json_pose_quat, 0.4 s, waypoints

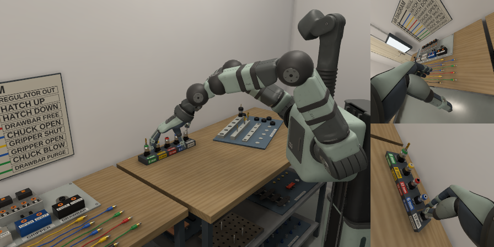R 513 -526 1001, -1 1 -100, 92 -40 -1, 0, tips 13 29 105, 14 42 105, 5 37 59, -8 35 52. L 570 72 1155, 0 0 -100, -100 0 0, 81, tips 13 10 103, 18 -89 104, 3 -89 105, -11 -90 102. Base. Camera 508 998 1579, 1 -94 -35, -100 0 -3
{"right": {"position": [0.513, -0.526, 1.001], "rotation": [0.005, -0.837, -0.547, 0.003], "gripper": 0.000, "thumb": [0.013, 0.029, 0.105], "index": [0.014, 0.042, 0.105], "middle": [0.005, 0.037, 0.059], "ring": [-0.008, 0.035, 0.052]}, "left": {"position": [0.570, 0.072, 1.155], "rotation": [0.001, 0.707, -0.707, -0.001], "gripper": 0.081, "thumb": [0.013, 0.010, 0.103], "index": [0.018, -0.089, 0.104], "middle": [0.003, -0.089, 0.105], "ring": [-0.011, -0.090, 0.102]}, "base": [0.000, 0.000, 0.000]}

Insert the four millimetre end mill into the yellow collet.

{"right": {"position": [0.646, -0.471, 1.013], "rotation": [0.002, -0.840, -0.543, 0.003], "thumb": [0.014, 0.035, 0.104], "index": [0.014, 0.041, 0.105], "middle": [0.005, 0.037, 0.060]}, "left": {"rotation": [0.001, 0.707, -0.707, 0.000]}}
